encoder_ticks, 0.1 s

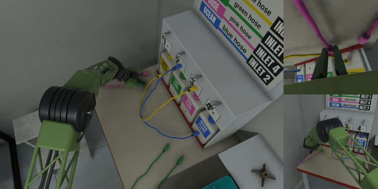R joints -13 68 65 122 -54 -61, 1125 74 18, 28 -64 -71, 92 40 0, 16. Torso joints 705. Base. Camera 557 -154 1015, 44 19 -88, 39 -92 -1
1901,2826,2793,3431,1433,1354,16,705,0,0,2048

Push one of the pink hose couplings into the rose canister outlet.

1888,2800,2800,3462,1393,1357,0,705,0,0,2048
